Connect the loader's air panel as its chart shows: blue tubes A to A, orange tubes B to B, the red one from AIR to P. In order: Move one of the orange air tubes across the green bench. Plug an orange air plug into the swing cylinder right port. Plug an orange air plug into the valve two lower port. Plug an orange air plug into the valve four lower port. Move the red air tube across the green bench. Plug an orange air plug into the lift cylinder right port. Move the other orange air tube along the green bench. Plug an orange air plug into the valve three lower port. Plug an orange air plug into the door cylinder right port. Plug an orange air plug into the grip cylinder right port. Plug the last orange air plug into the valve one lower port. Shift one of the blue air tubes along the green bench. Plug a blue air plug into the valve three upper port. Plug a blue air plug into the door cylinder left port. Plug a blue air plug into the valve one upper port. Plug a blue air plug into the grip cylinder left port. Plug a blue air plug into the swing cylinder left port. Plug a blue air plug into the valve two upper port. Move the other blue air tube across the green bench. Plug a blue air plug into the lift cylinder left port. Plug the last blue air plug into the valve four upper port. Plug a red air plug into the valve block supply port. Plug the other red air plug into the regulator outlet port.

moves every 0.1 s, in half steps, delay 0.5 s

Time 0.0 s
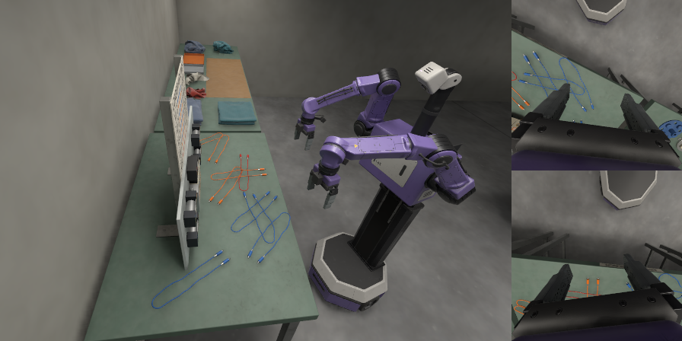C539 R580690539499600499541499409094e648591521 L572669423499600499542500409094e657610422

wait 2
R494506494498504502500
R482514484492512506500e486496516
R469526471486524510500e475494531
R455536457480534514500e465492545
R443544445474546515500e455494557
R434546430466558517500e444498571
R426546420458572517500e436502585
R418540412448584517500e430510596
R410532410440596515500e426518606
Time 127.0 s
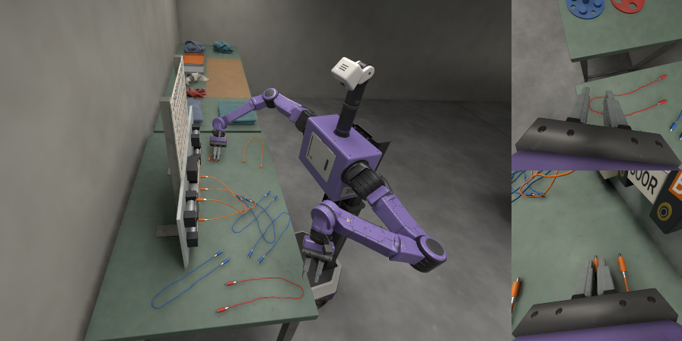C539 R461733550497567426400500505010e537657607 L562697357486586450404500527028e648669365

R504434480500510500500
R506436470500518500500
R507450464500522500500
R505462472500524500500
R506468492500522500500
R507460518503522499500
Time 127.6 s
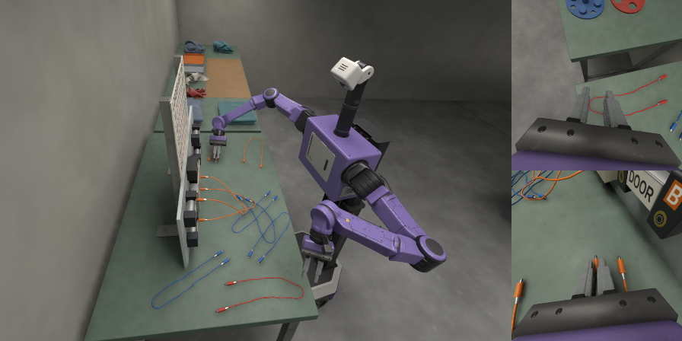C539 R461729550496567426400500506010e541657609 L562697357486586450404500527028e648669365

R512446544503524497500
R513436557505528498500
R511436557508528497500
R506450544508522497500
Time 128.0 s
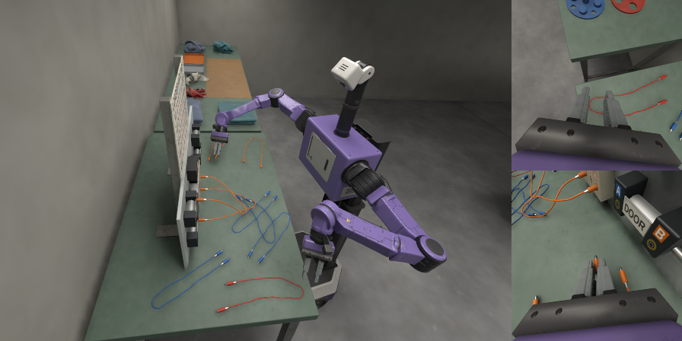C539 R462720545487568428402500518010e548660613 L562697357486586450404500527028e648669365

R503470525505514498500
hold
hold
hold
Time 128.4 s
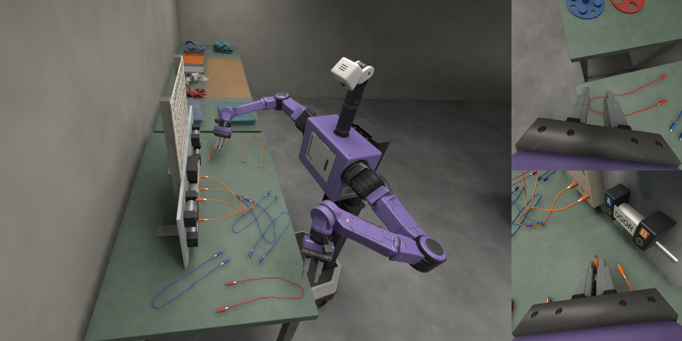C539 R464712552477569431405500532010e559667617 L562697357486586450404500527028e647669365

hold
R500476500503512499500
R501452498508528497500
R499424487511544494500
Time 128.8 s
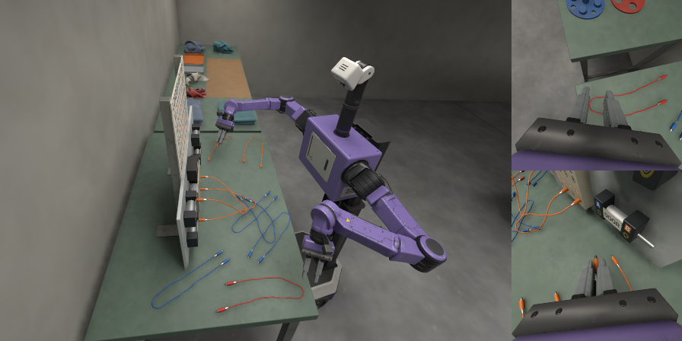C539 R464707556473571436408500540010e562669618 L562697357486586450404500527028e648669365

R496410468515554491500
R487406434515558489500
R481412401514560488500
R475432368511556489500
R476456349508550492500
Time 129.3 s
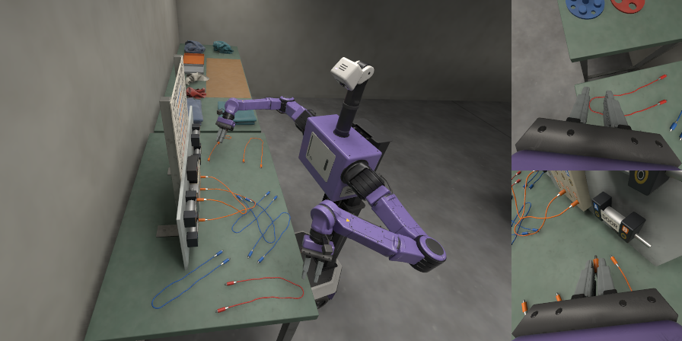C539 R464703556468573440412501547010e563670618 L562697357486586450404500527028e647669365

R483482339503544497500
R491504336500540500500
R502526345496536505500e403432410
R509544359494532508500
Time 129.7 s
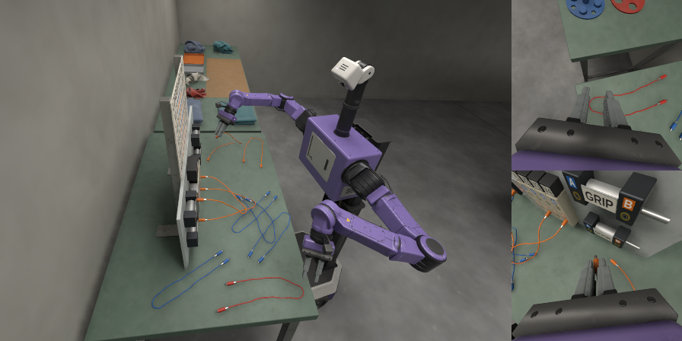C539 R462688546457580459432501573010e553660615 L562697357486585450404500527028e648669365

R516550385493526512500
R517552412493520512500
R521556439493514512500
R524564458494508515500
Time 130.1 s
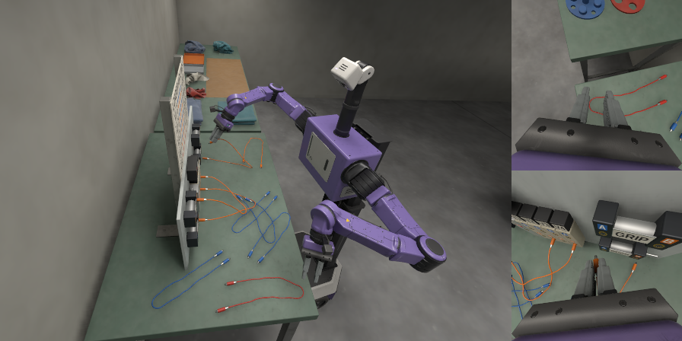C539 R459685521450582473452499588010e534644603 L562697357486586450404500527028e647669365

R528576469492506518500
R532582475491506520500
R528570479493508517500
R521548481495510513500
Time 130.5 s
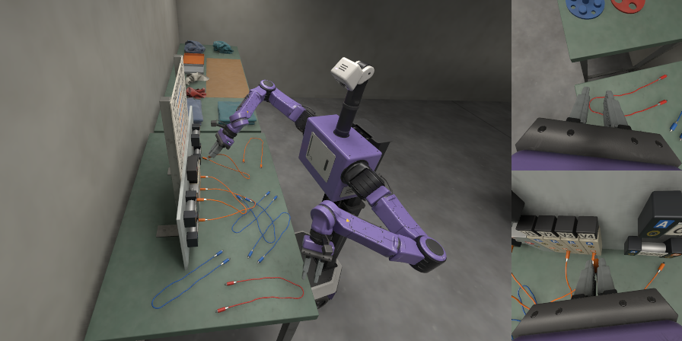C539 R461693503441578479466500594010e524640591 L562697357486586450404500527028e647669365

R507528473497518507500
R497520462498524504500
R477524456500526500500
R464534457502522501500
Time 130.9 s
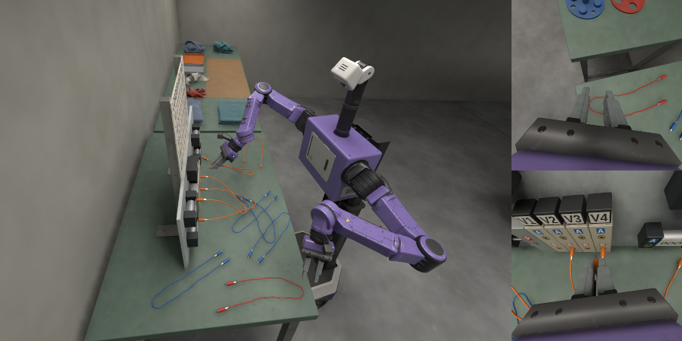C539 R465704497433571479470500595010e521644587 L562697357486586450404500527028e647669365

R457540469500514500500
R459540483
R472528495
R485514500
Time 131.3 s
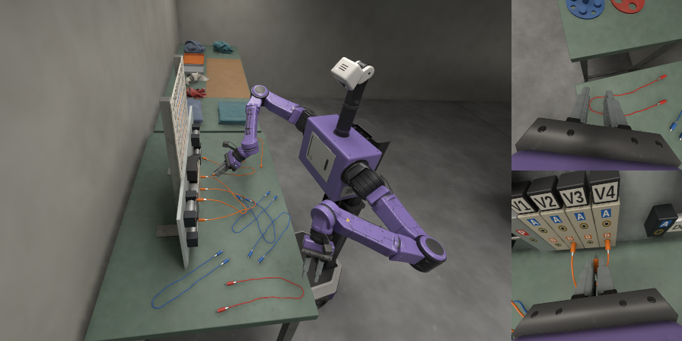C539 R466710493428568485480501598010e515644577 L562697357486585450404500527028e648669365

hold
hold
hold
R489500500
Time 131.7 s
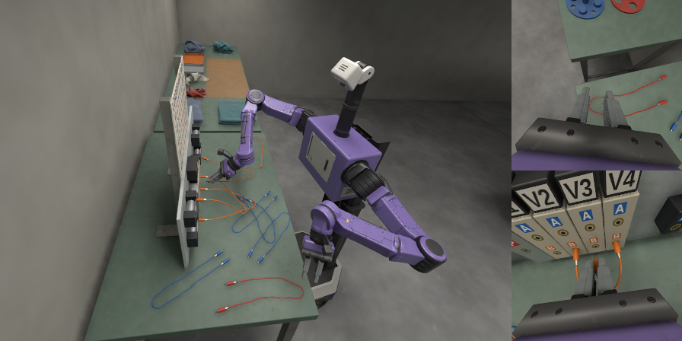C539 R460716488427568491488500599010e511646568 L562697357486586450404500527028e647669365

R480500500
R475500498
R477502497
R478500495
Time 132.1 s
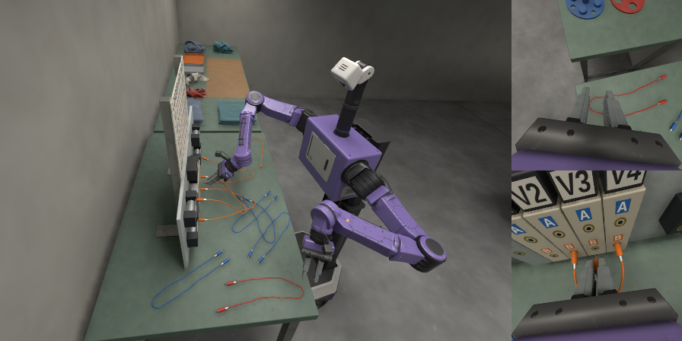C539 R459717488427568491488501599010e511647568 L562697357486586450404500527028e647669365

R477500497
R476498496
R472498495
R474500495
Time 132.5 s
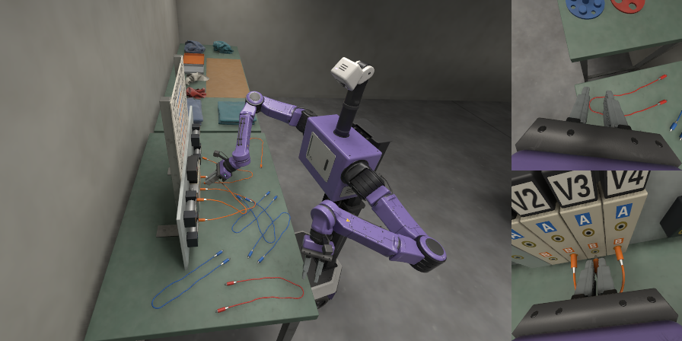C539 R456717488427568491488501599010e511647568 L562697357486586450404500527028e648669365

R479500498
R494500500
R501500503
R504500502
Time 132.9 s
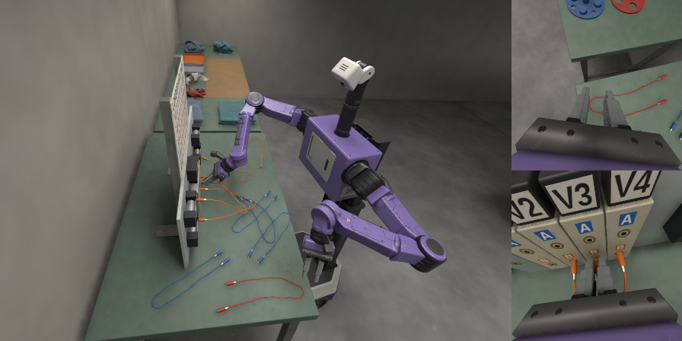C539 R454717487428568491488501599010e511648567 L562697357486586450404500527028e647669365

hold
hold
hold
hold
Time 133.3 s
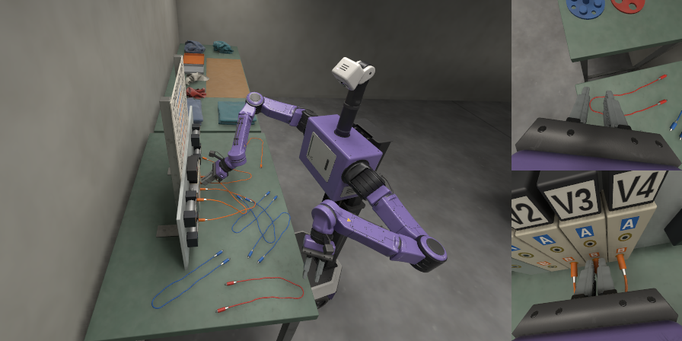C539 R452717487428568491488500599010e511648567 L562697357486585450404500527028e648669365

R502500501500500500518
hold
hold
hold
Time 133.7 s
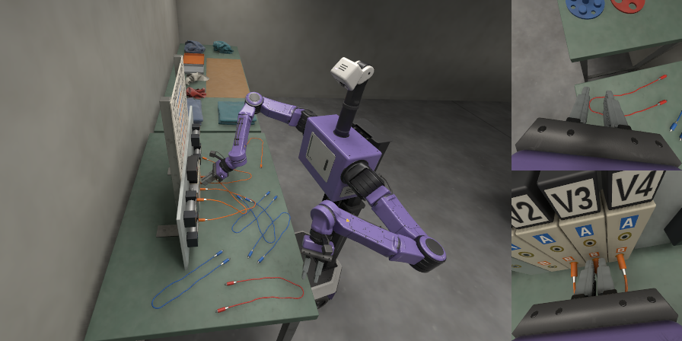C539 R452717487427567490488501599010e511648567 L562697357486586450404500527028e648669365

R502496501
R512486503
R526472505
R543458507
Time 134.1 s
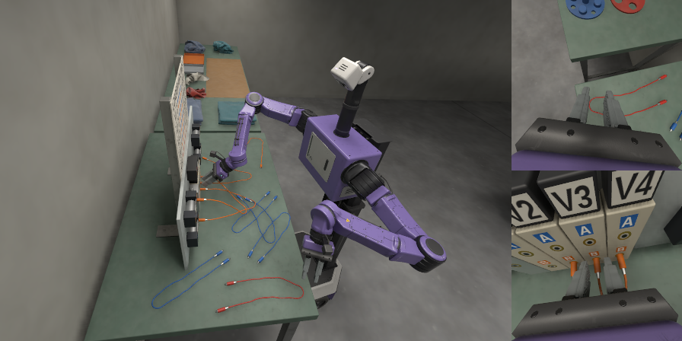C539 R453717487427567491488501599028e511648567 L562697357486586450404500527028e647669365

R552452511500502500500
R547460522500504500500
R535472536502508501500
R513490566502516501500
R496504598500526500518
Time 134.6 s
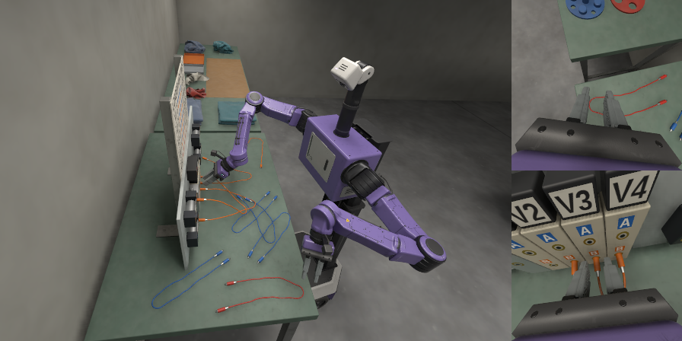C539 R455715488427568490488501599028e512646569 L562697357486586450404500527028e647669365

R480514630500534500500
R471520653500540500500
R465526665500542500500
R463530671501544498500
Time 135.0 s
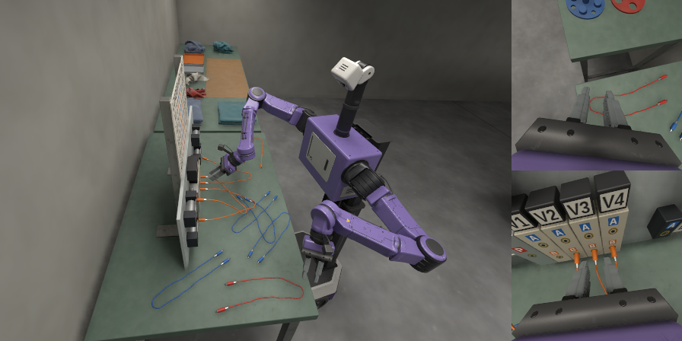C539 R463708492426567492490501600028e514642574 L562697357486586450404500527028e648669365

R466532668501544498500
R470532659502542501500
R474536641502536501500
R477540618502530501500
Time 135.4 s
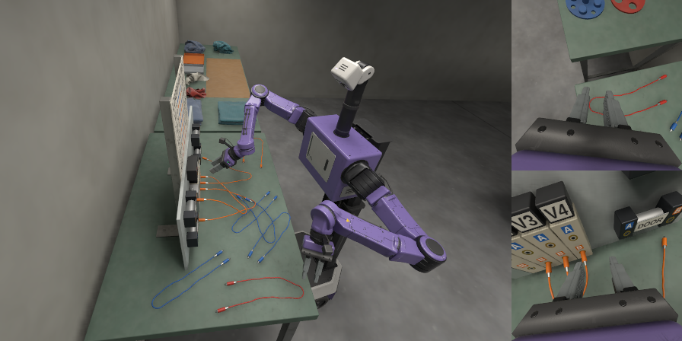C539 R460711513426567506509501600046e520644586 L562697357486586450404500527028e648669365

R482544584500522500500
R489544552500514500500
R494532524
hold
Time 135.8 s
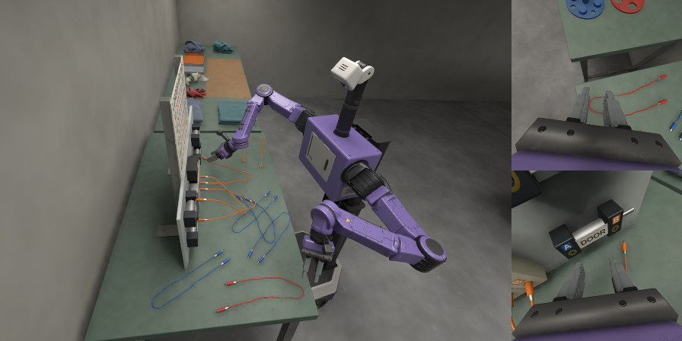C539 R455716540430568523532501595046e528649598 L562697357486586450404500527028e648669365

hold
hold
hold
R487510505500500500482
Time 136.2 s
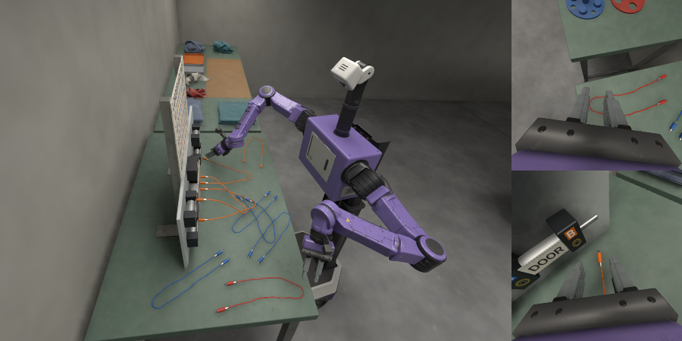C539 R452723554433568531543501590046e530652600 L562697357486586450404500527028e648669365

R476522510e493512495
R464534513500498500500
R462540512
R469538511
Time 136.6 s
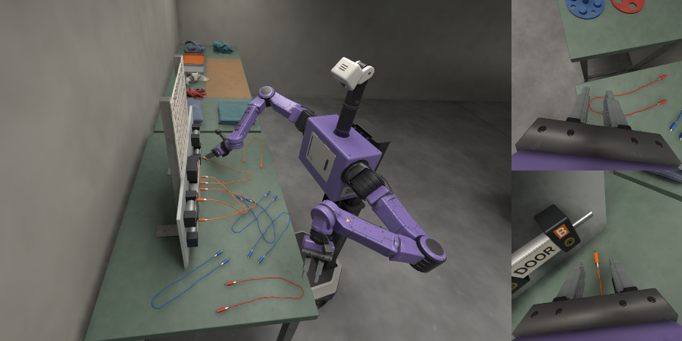C539 R452724555433567532544501590046e530652600 L562697357486586450404500527028e647669365

R480536507500498500500
R490524502
R496512500500498500472
hold
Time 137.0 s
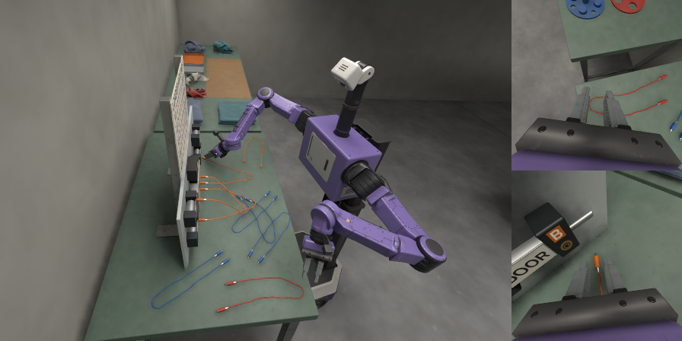C539 R447729556433567532543501590028e528654598 L562697357486586450404500527028e647669365

hold
R497502501
hold
hold
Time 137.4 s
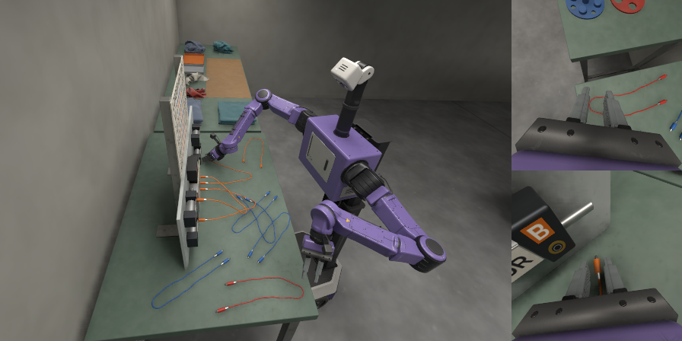C539 R445733557433567531543500590026e526655597 L562697357486586450404500527028e647669365

R502500501
R506484502
R517468505
R542450509
R565444510500498500500
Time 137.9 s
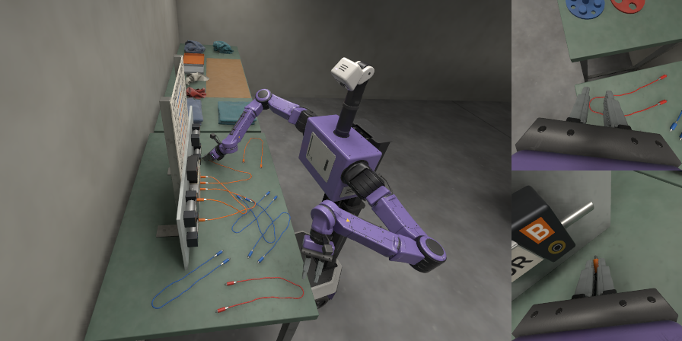C539 R445733557433567531542501591010e526655597 L562697357486586450404500527028e647669365

R575438508500490500500
R571434502500478500500
R554424490500458500500
R535418480500442500500
R511424474502434501500
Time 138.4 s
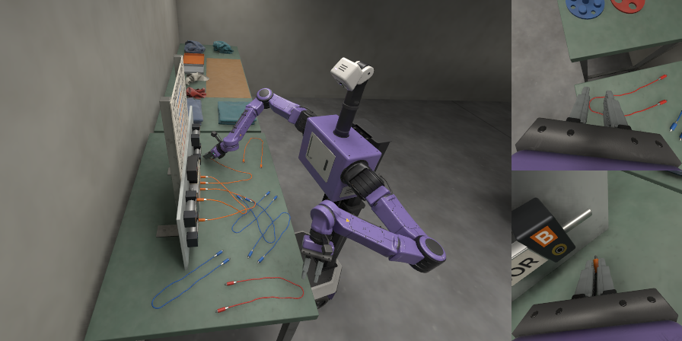C539 R449728558433568531542501591009e532654602 L562697357486586450404500527028e647669365

R492440473501434503500
R471472475499448502500
R457502480499462502500
R452524484
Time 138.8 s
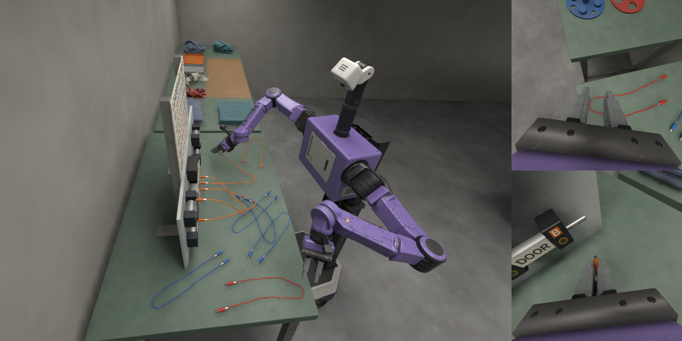C539 R459717558430568520528501596009e548660613 L562697357486586450404500527028e647669365

R457532489
R472524495
R486514496
hold
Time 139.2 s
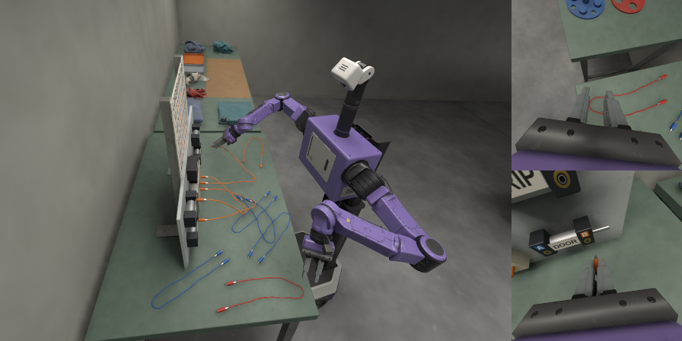C539 R457708553427568496495500600009e555664616 L562697357486586450404500527028e647669365

hold
hold
R489500500
R481500499
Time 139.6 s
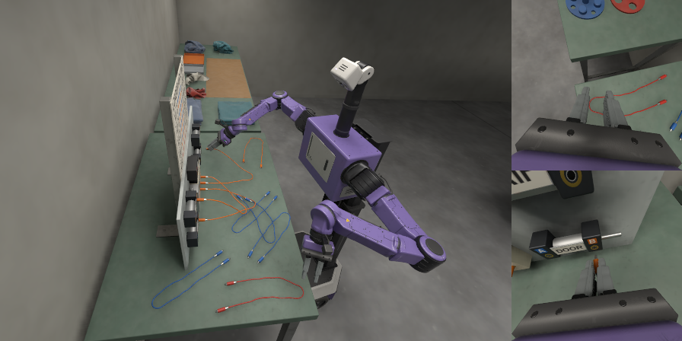C539 R451712551427567491488500599009e550661615 L562697357486586450404500527028e647669365

R477500497
R478500495
R478498495
R476498494
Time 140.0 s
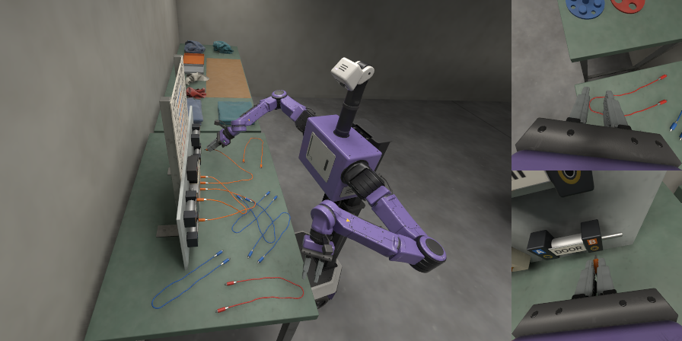C539 R450713551427567491489500599009e550661614 L562697357486586450404500527028e647669365

R476498496
R474498495
R476498496
hold
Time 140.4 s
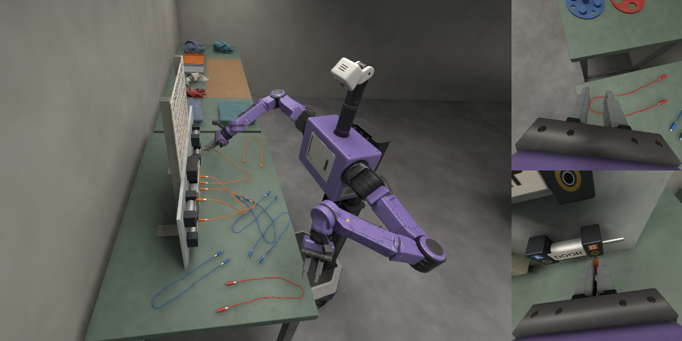C539 R447713551427567491489500599009e547659613 L562697357486586450404500527028e647669365

R494500500
R502500501
R504500500498498504500
R504500500
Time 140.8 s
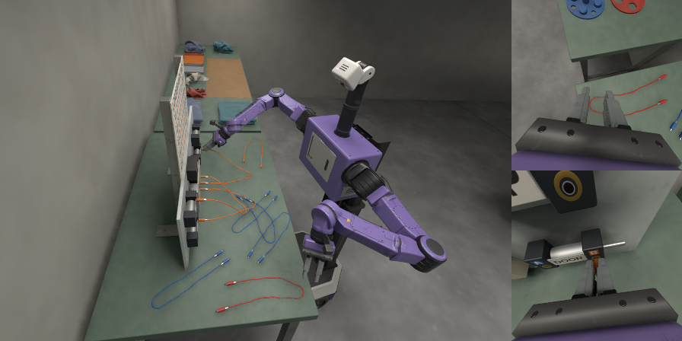C539 R444713550428568492489500599009e544657611 L562697357486585450404500527028e647669365

hold
hold
hold
R503500497500500500519
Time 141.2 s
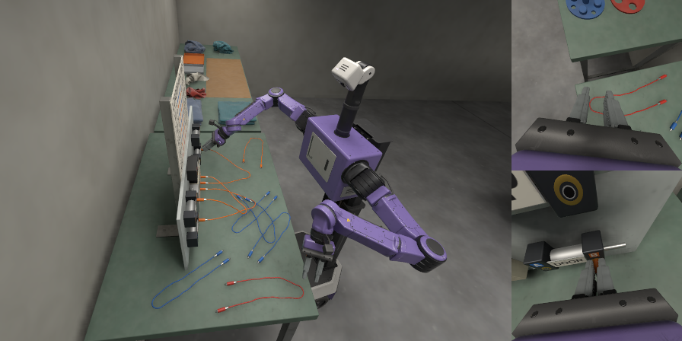C539 R444713550427568492489500599009e545657612 L562697357486586450404500527028e647669365

hold
hold
hold
R502498501
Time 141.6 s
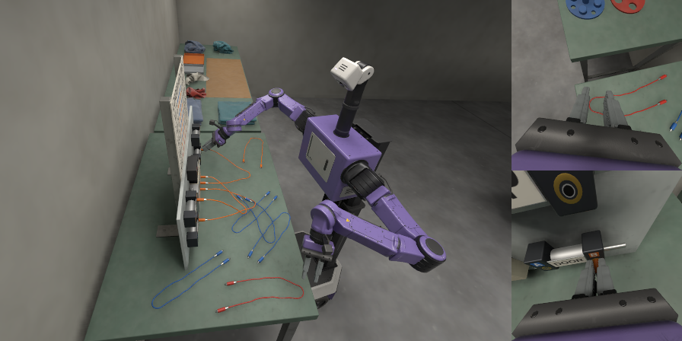C539 R444713550426567491488500599009e545658612 L562697357486586450404500527028e647669365

R512486503
R526470505
R544456508
R555450508500498500500
R561460510500492500500
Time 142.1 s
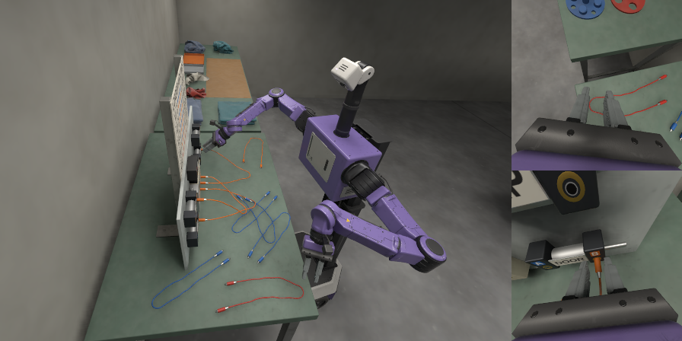C539 R445713550426567491488500599028e545658612 L562697357486586450404500527028e648669365

R558474511500484500500
R550490515501478498500e570542519
R543498516501476498500
R543508520501478492500
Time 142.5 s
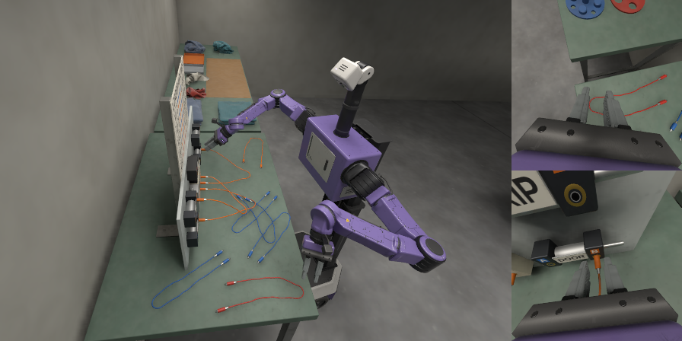C539 R449708551426567491488500599028e551662615 L562697357486586450404500527028e647669365

R548512525504482486500
R549514527505484483500
R546512526507482483500
R553514524508472482500
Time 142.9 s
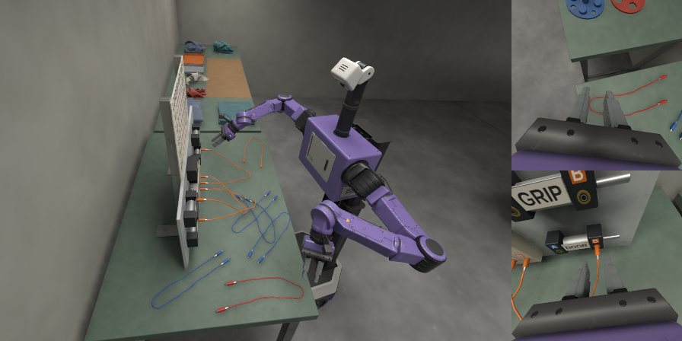C539 R458704552428567485479500598028e563669618 L562697357486586450404500527028e647669365

R562516524509458480518
R572516524511440479500
R581518523512426481500
R584518518509414489500
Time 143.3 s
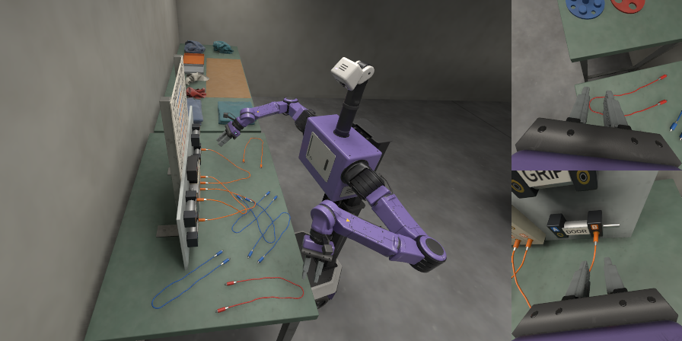C539 R466706556435573479469500595028e571673619 L562697357486586450404500527028e647669365

R580520510502410494500
R569522505495414502500
R558522502487424505500
R542518503484442506500
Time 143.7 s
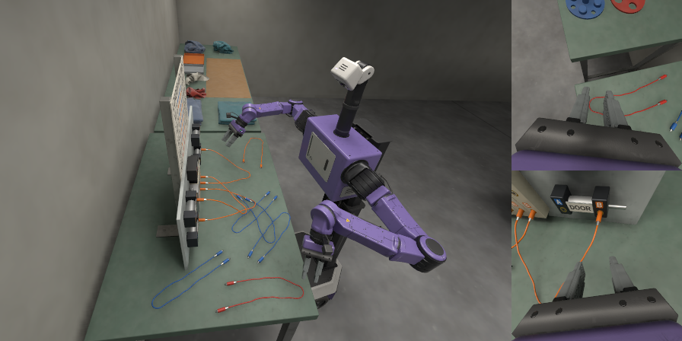C539 R476708559450580468447500585046e579675619 L562697357486586450404500527028e648669365

R530516502482458506500
R517516501477470508500
R509518499473476508500
R510518502475480507500
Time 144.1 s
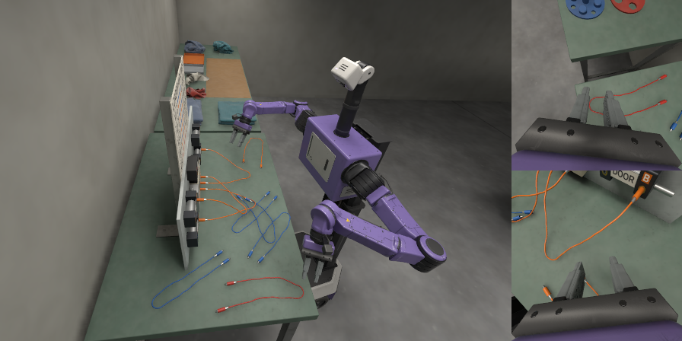C539 R489712560472582450413500550046e585675619 L562697357486586450404500527028e648669365

R514518504481480503500
R526524506491474501500
R533534509496468500500
R531542509498470499500
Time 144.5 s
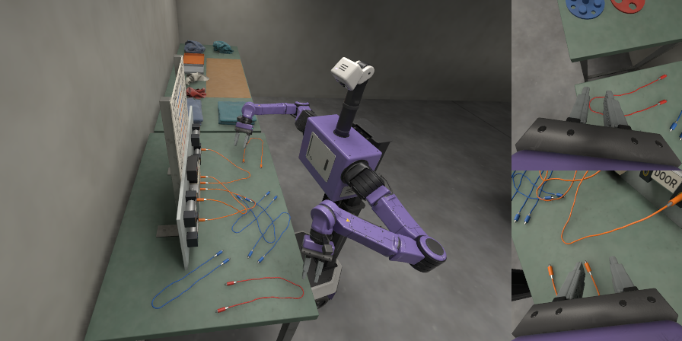C539 R494714560482575436404500527046e587677618 L562697357486586450404500527028e648669365

R523544507500478500500
R512532503
hold
hold
